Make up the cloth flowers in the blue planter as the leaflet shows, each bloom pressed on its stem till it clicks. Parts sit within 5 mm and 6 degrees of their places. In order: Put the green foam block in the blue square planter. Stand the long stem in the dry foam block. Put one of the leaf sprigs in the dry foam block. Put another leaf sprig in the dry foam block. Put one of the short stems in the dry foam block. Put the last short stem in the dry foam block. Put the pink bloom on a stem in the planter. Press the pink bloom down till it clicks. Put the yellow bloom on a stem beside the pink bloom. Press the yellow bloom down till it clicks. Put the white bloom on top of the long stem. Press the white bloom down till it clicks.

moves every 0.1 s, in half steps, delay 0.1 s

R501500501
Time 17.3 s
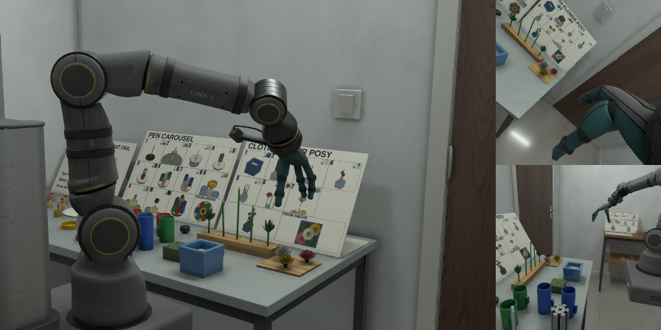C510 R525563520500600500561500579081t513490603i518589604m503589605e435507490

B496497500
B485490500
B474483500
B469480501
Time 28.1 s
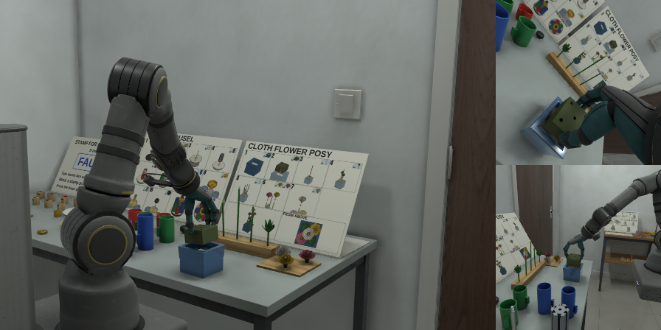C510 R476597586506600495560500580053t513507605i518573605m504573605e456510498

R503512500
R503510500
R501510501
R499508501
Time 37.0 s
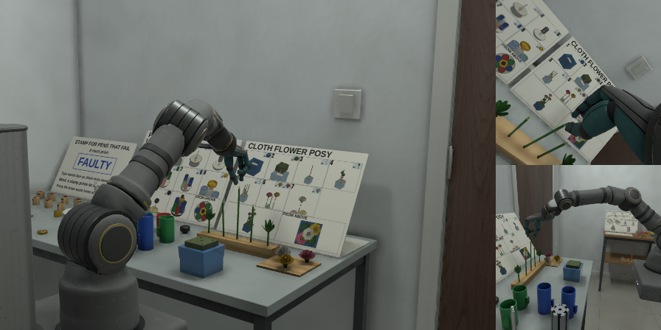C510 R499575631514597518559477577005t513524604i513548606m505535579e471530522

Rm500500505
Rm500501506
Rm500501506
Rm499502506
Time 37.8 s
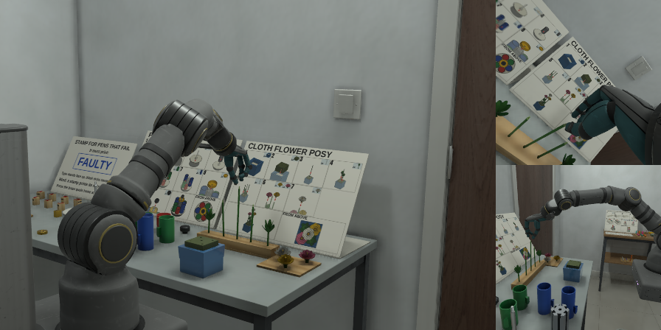C510 R499575631514597518559477577007t513524604i513548606m504538594e471530522

Rm500503505
Rm500503505
Rm500504505
Rm500504505
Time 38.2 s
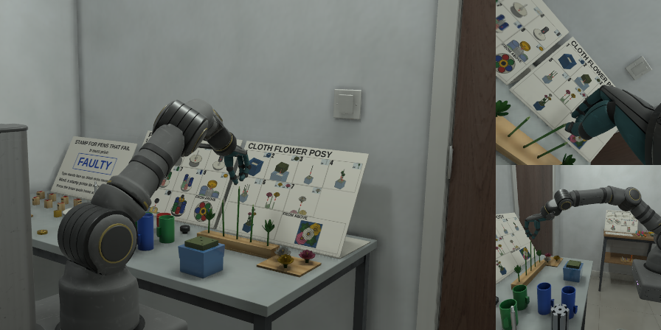C510 R499575631514597518559477577008t513524604i513548606m504542601e471530522

hold
Rm500502502
hold
R500508500
R500520500
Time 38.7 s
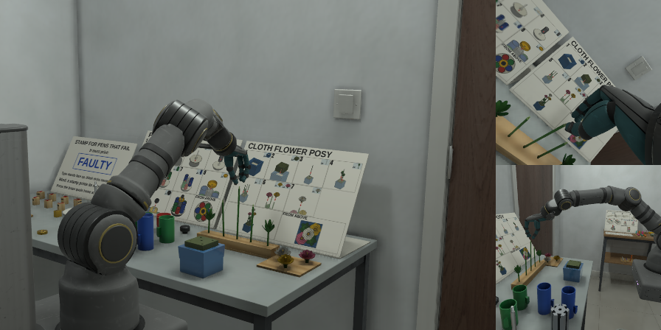C510 R499575631514597518559477577010t513524604i513548606m504545605e471530522

R500532500
R500542500
R499540499
R497536497
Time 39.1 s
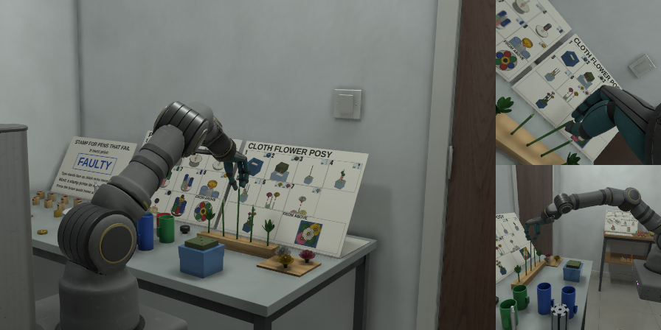C510 R498580631514597518559477577010t513524604i513548606m504545605e471531523

R500524497
hold
hold
hold
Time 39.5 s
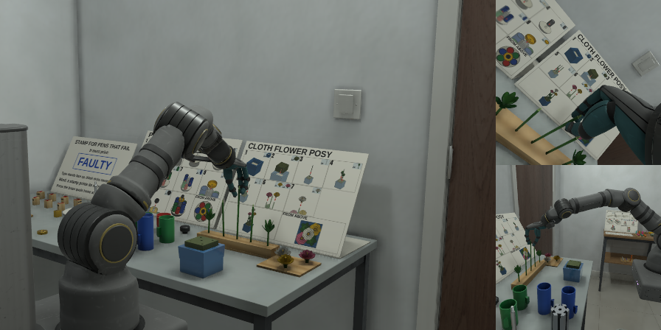C510 R498583631514597518559477577010t513524604i513548606m504545605e471531523

hold
Rt500502500
Rt499504500
hold
Rt500504499
Rt501505499
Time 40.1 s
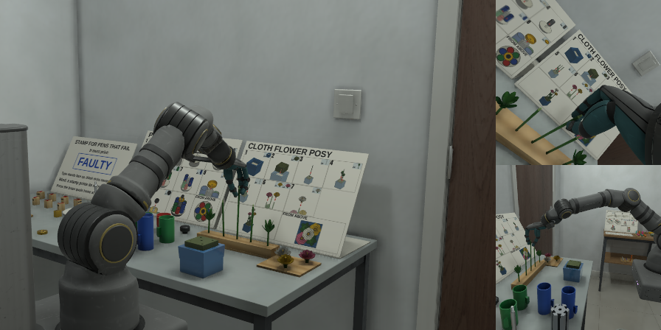C510 R498584631514597518559477577007t512528604i513548606m504545605e471531523

Rt501505499
hold
Rt501504499
Rt501504499
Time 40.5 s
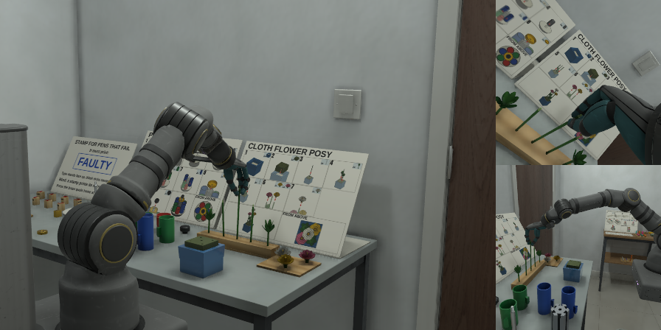C510 R498584631514597518559477577002t513532603i513548606m504545605e471531523

hold
hold
Rt500503500
hold
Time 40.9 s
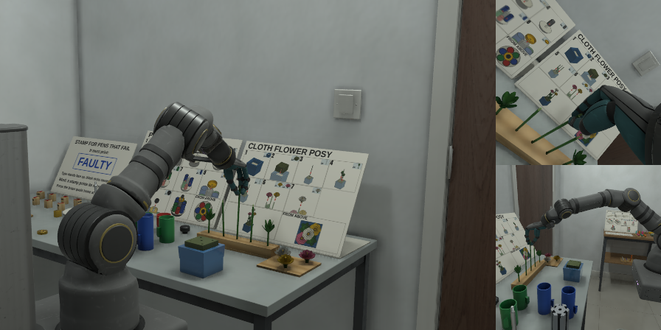C510 R498584631514597518559477577000t513534603i513549606m504546605e471531523

hold
Rt500502499
Ri500498499
hold
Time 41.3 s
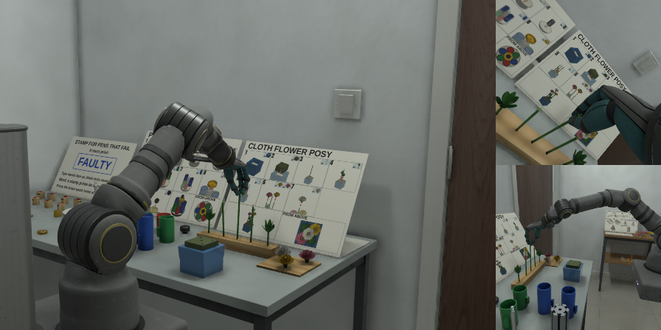C510 R498584631514597518559477577000t513535603i513549606m504546605e471531523

R499494499
R500480497
R501464499
R501450499
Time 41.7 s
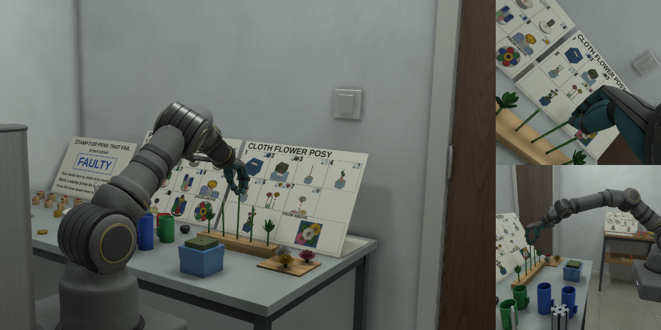C510 R498582631514597518559477577000t513535603i513549605m504546605e471531523

R502434496
R499412493
R494394481m500498499
R485382465499500499500
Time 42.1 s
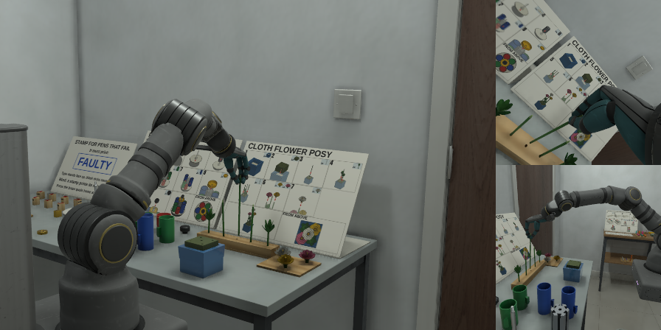C510 R498572630514597518559477577000t514535603i513548605m504547606e470529521

R473386441m500497498e483446445
R457404414497500497500e474430418
R448432393497500497500
R438466378497500497500
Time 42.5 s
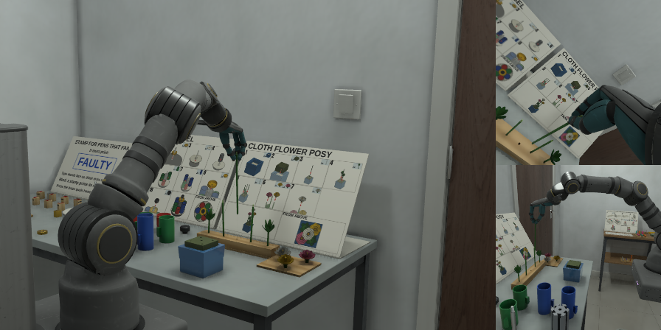C510 R494556622515597518559477577000t514535603i513548605m503546605e467519511

R434494371497500497500
R433516367496500498500
R437532371494500497500
R443542378493502498500
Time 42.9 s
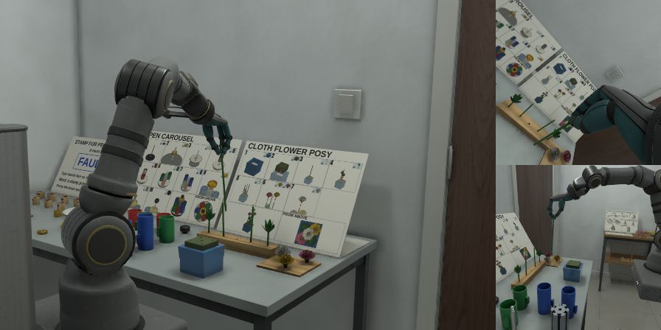C510 R484553603517597518558476578000t514535603i513547605m503545605e450508493

R454546399
R470544425497504500500
R484534453
R494522473
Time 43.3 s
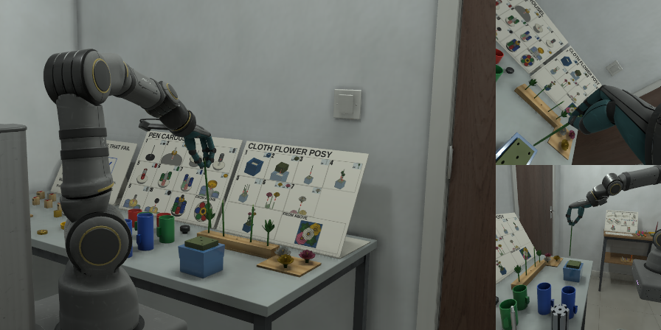C510 R476560588518597515558477578000t514535603i513547605m503545605e430507484

hold
hold
hold
hold
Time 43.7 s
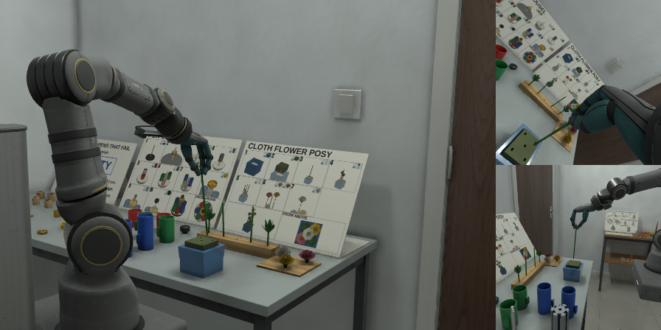C510 R475562585518597515559477577000t514535603i513547605m503545605e428507483

hold
hold
R503500503500500506500
R504500504499500511500
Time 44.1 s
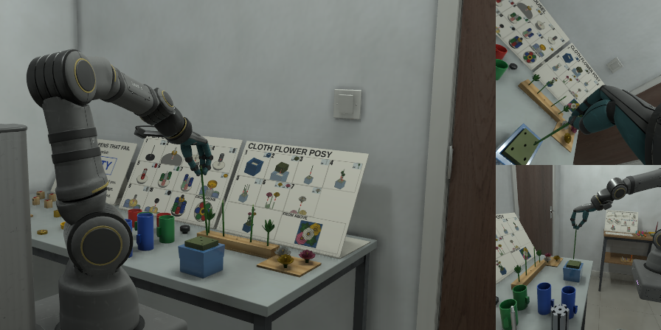C510 R475562585518597515559477577000t514535603i513547605m503545605e429507484

R506500503501500516500
R506500503501500516500
R504500502501498513500
hold
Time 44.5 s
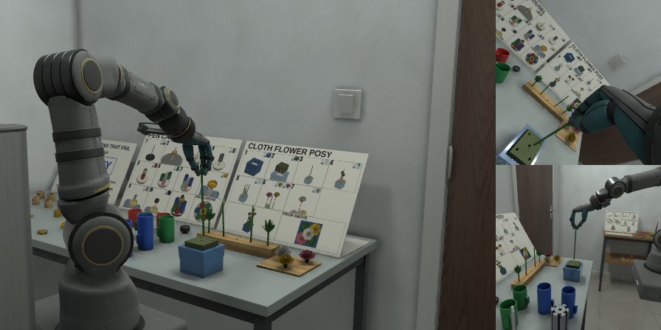C510 R476562586510598515561482577000t514535603i513547605m503545605e432507484

hold
hold
hold
hold
hold
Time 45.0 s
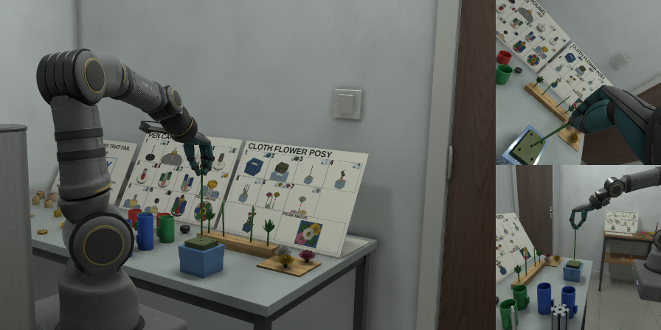C510 R476562586509598515560483578000t514535603i513547605m503545605e432507484

R501500501
R501502501
R500506503
R501510501
R501514501
R501514499
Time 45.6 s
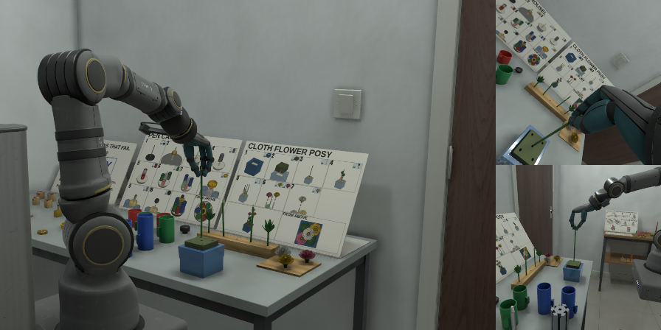C510 R475563586509598515560483578000t514535603i513547605m503545605e433507484

R501516499
R501514499
R503512500
R501506501
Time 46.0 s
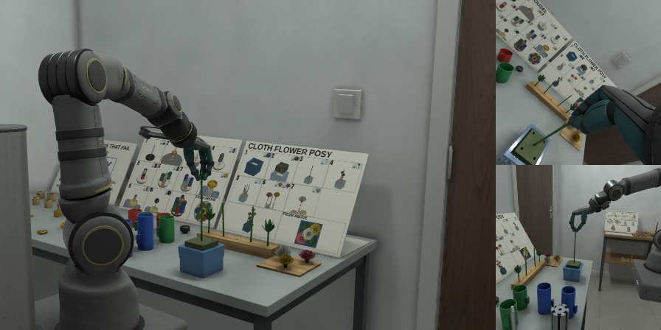C510 R475566586509598515560483578000t514535603i513547605m503545605e433507485

hold
hold
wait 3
R501514499
R501530499
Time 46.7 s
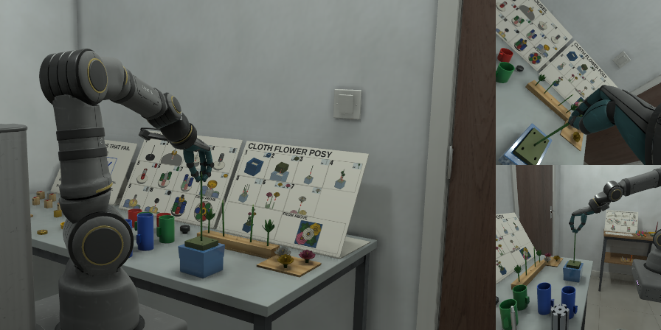C510 R475566586509598515560483578000t514535603i513547605m503545605e433507485

R501544499
R503546500
R503534500
hold
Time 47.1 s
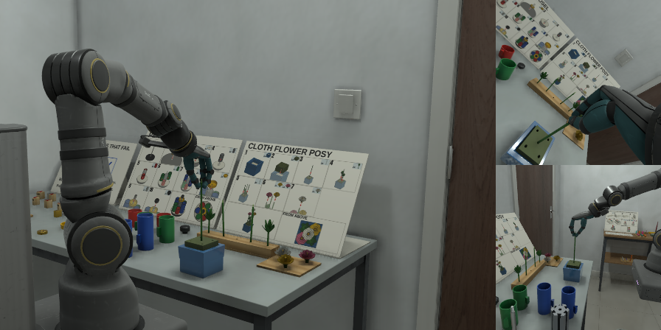C510 R475572586509598515560483578000t514535603i513547605m503545605e434507486

hold
hold
hold
hold
hold
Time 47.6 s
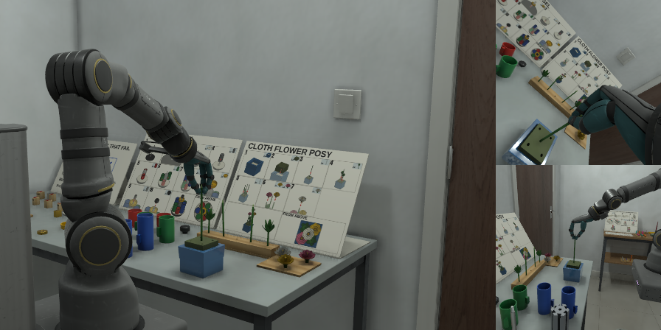C510 R475574586509598515560483578000t514535603i513547605m503545605e435507486

Rt499500500i500502501m500501501
Rt499491503i499512503m500507503
Rt498474504i500526502m500520504
Rt499462501i502533499m500530502
Rt500464497i503528496m500535497
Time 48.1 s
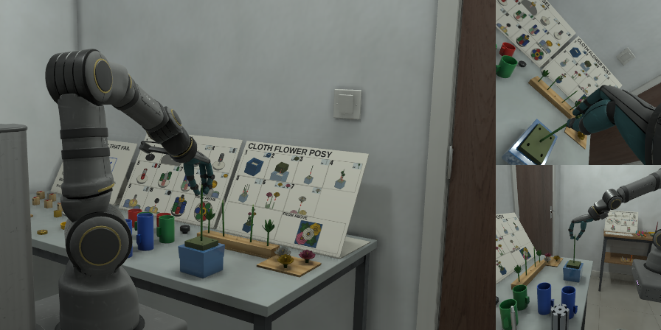C510 R475573586509598515560483578031t512519607i513566608m503560609e435507486

Ri502518496
Ri503507498
hold
hold
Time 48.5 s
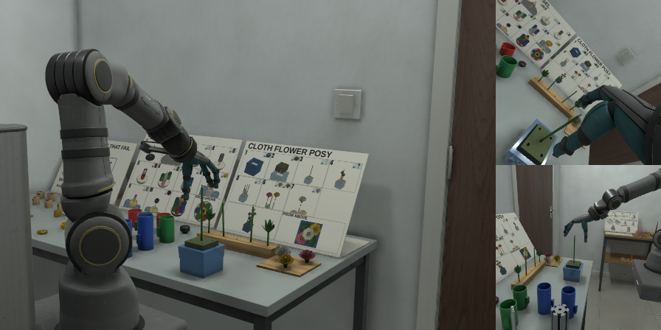C510 R475573586509598515560483578081t513491603i517587605m503589605e435507486

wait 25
R500498500t500502501i500499500m500499500
R500484500t500511501i500494500m500493500
R503464500t500517501i500489500m500488500
R510438505501498499500m500487500
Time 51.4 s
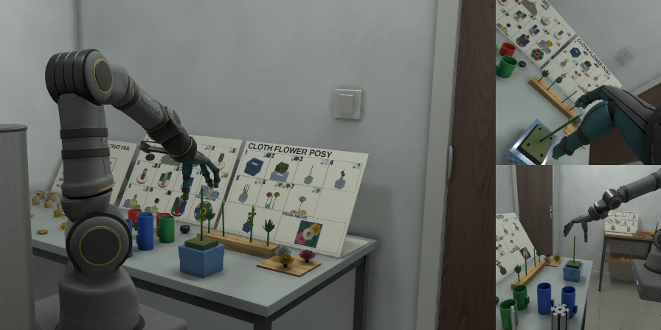C510 R475573586508598516560483578075t513496604i517582606m503585605e434507486

R519418512503496497500t500510500i500490500m500487501
R538422527506492497500i500495500m500495500
R560442542507488496500i500495500m500495500
R584480559510484496500t500503500i500499500m500499500
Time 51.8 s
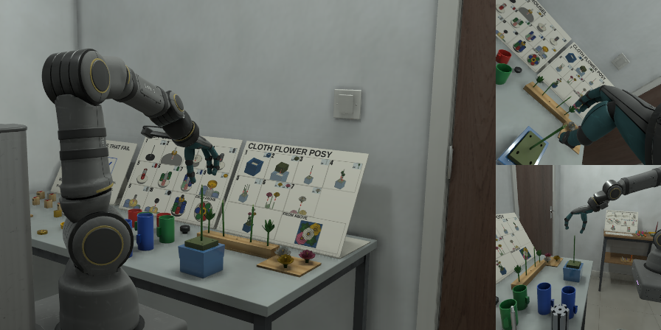C510 R478562589509598517558481579050t513509605i517571605m503572605e437506486

R600514571512480495500t500511499i500495500m500496500
R608542577513478494500t500501500i500499500m500499500
R610560579515478492500t500497500m500499500
R608572577515476492500
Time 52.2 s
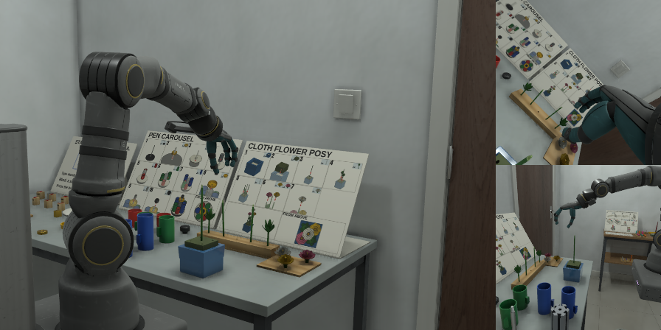C510 R493563599510597523550475583042t513514604i517568605m503569605e455509494

R606580574515476492500
R600590571515476492500
R593598567515478492500
R578606556515480492500
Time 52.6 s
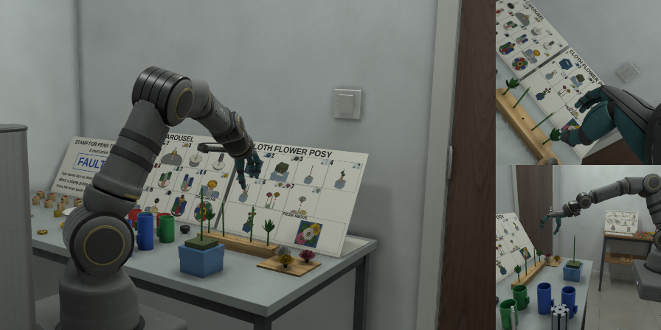C510 R508575611510595531538468587047t513510604i517569605m503569605e473519503

R563606543513484494500
R541592527510488496500
R525572515
R511546506
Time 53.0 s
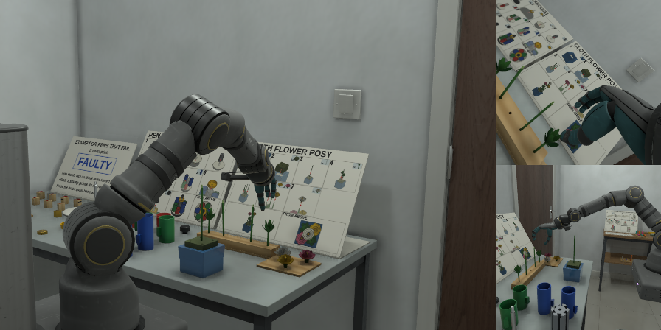C510 R518590618510592537529462588047t513510604i517569605m503569605e484530508

hold
R500508500501500499500
R500502500
hold
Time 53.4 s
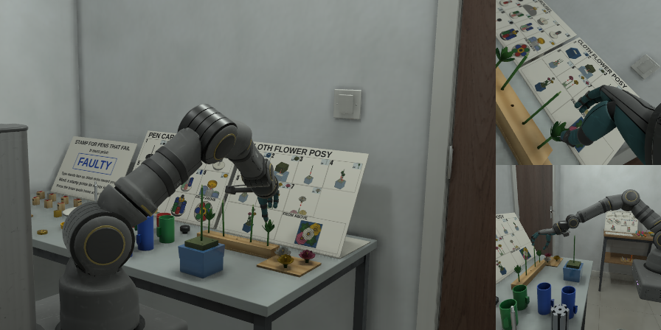C510 R518594618510592538528461587047t513510604i517569605m503569605e485531509

hold
hold
R500510500
R499520499
R499534499
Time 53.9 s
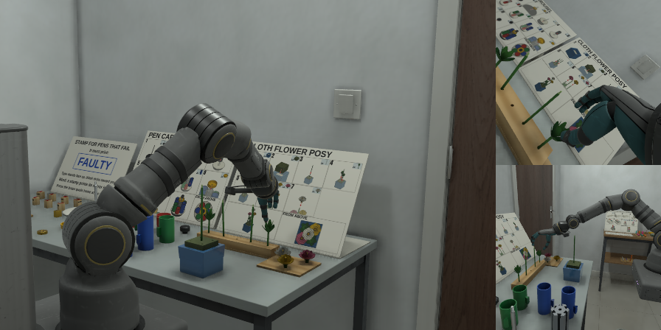C510 R518595618510592538528461587047t513510604i517569605m503569605e485531509

R499540499
R499540499
R501534499
R500522500
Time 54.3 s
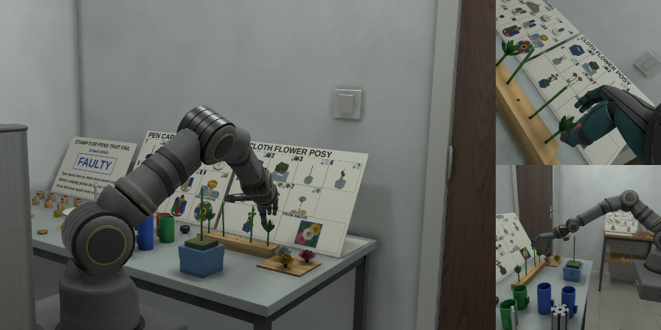C510 R518601618510592538528461587047t513510604i517569605m503569605e484532511

R501512499
hold
hold
hold
